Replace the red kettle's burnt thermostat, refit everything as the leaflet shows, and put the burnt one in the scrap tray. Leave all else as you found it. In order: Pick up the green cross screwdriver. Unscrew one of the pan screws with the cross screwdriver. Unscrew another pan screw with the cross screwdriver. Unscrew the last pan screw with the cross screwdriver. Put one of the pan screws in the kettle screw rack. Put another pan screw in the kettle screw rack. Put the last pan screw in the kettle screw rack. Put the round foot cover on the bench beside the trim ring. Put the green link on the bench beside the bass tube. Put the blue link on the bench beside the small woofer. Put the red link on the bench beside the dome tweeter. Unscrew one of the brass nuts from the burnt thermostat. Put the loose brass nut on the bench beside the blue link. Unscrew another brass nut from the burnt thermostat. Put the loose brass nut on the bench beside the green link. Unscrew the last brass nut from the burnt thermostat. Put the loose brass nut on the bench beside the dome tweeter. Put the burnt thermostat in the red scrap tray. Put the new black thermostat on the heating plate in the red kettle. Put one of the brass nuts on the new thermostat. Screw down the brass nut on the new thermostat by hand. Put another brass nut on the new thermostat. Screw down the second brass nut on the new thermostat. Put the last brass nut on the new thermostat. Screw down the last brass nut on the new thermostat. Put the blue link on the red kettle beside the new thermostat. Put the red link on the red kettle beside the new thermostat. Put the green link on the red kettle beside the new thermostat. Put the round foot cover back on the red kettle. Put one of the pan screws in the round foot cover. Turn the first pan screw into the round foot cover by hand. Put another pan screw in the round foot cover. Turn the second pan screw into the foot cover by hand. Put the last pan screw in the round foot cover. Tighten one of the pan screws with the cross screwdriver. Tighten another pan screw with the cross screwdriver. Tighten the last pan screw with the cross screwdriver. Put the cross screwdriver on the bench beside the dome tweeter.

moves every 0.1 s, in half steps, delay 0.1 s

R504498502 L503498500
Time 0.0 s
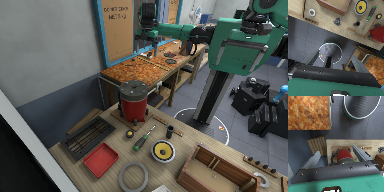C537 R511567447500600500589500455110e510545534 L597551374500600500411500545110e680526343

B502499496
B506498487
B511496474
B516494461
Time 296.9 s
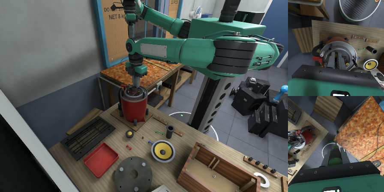C537 R486549470500600500477500597029e501521557 L498596401500600500586500449009e567526339

L503498500500398500500
L503498500500404500500e497480510
L503498500500440500500
L503498500500478500500
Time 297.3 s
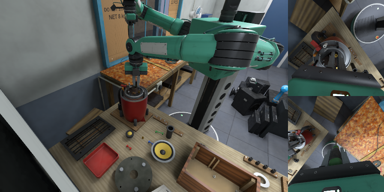C537 R486549470500600500477500597029e501521557 L498596401500600500599500511009e567522341

hold
hold
L503498500501500502515
L503498500501500502503
L504494499500500500500
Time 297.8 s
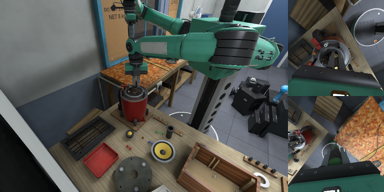C537 R486549470500600500477500597029e501521557 L498596402500600500599500513023e567522341

L503486498
L503480498500518500500
L503482498500554500500
L503488498500582500503
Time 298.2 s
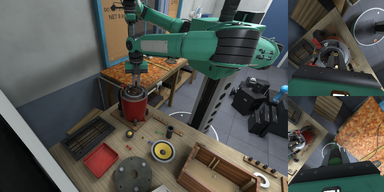C537 R486549470500600500477500597029e501521557 L498593401500600500600500502012e567522340

L504494499500590500500
L503500500500592500500
L502510499500592500500
L502516499500574500500
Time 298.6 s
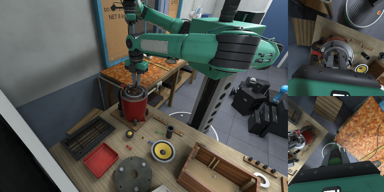C537 R486549470500600500477500597029e501521557 L498593401500600500579500438015e567526339

L503516498501538502500
L504512499
L503506500
L503500500500498500485
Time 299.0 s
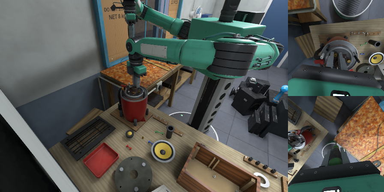C537 R486549470500600500477500597029e501521557 L498596401500600500561500420015e567528339

hold
hold
hold
L503498498498480501500
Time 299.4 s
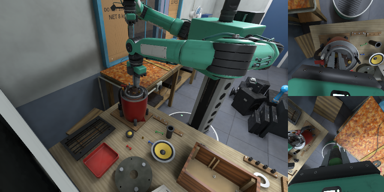C537 R486550470500600500477500597029e501521557 L498596401500600500561500421009e567528339

L504498499500438500500
L504498499500408500500
L504496499500396500500
L503496498500416500500e499486506
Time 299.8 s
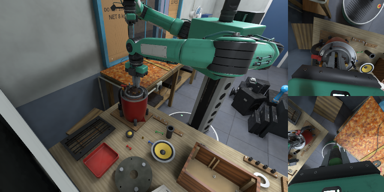C537 R486549470500600500477500597029e501521557 L498596401500600500592500460009e567526339

L502498499500456500500
hold
hold
hold
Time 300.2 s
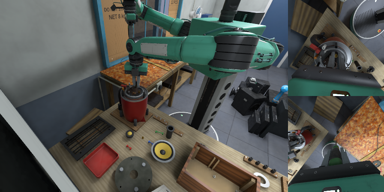C537 R486549470500600500477500597029e501521557 L498596401500600500599500488009e567525340

L504494499
L504490499
L502490499
L502490499
hold
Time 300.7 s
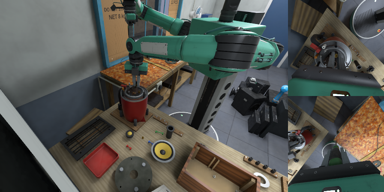C537 R486549470500600500477500597029e501521557 L498595401500600500599500488009e567524340

L503496500
hold
hold
L503482500
L506464495
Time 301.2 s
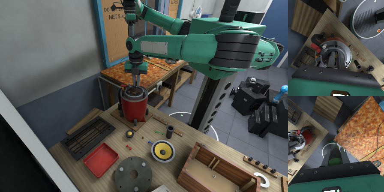C537 R486549470500600500477500597029e501521557 L498594401500600500599500488009e567523340

L519458472
L533462445500502500500
L544480421500516500500
L550496409500530500500
